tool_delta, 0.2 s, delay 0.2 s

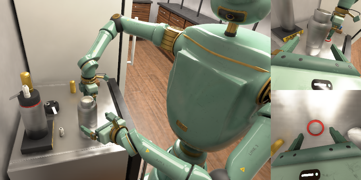R -171 610 774, 0 100 0, 55 0 -83, 89. L -101 548 566, -71 26 66, 68 0 73, 110. Base. Camera 657, 6 55 83, 99 -11 0

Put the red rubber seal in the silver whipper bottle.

R501498527500500500496 L498501545500500500500
